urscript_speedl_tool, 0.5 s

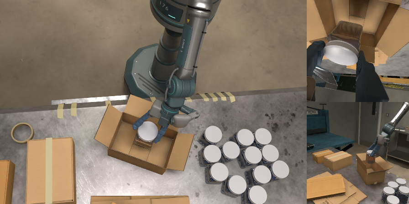R 155 1171 347, -21 87 -45, 91 0 -42, 78. Camera 1408, 11 92 38, 99 -12 0

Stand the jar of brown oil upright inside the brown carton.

speedl(in_tool([0.043, 0.000, 0.069, 0.01, 0.01, 0.01]), a=5)
rq_move(145)
